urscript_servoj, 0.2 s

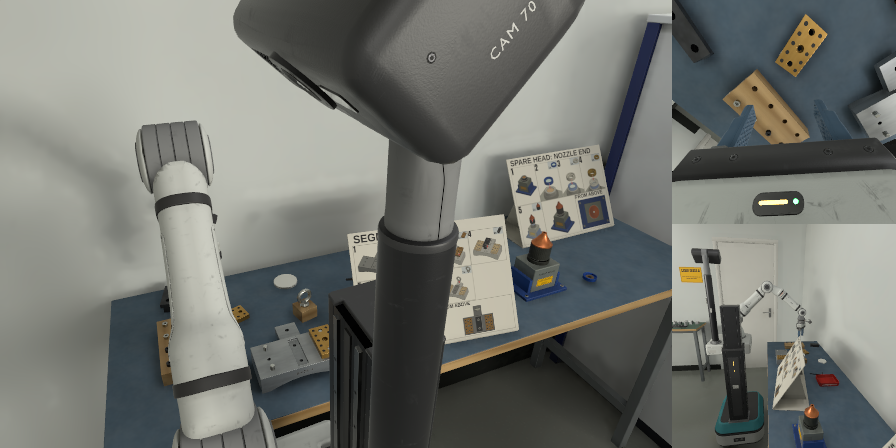R joints 94 40 91 0 49 30, 14 -591 149, 0 -1 -100, -82 57 0, 72. Torso joints 588. Base. Camera 79 369 806, -36 -81 -47, -91 41 0
servoj([1.6480, 0.6912, 1.5811, 0.0017, 0.8639, 0.5279])
rq_move(89)
set_torso([0.588])
set_base([0.000, 0.000, 0.0000])

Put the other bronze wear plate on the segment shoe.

servoj([1.6666, 0.7300, 1.5547, 0.0011, 0.8515, 0.6675])
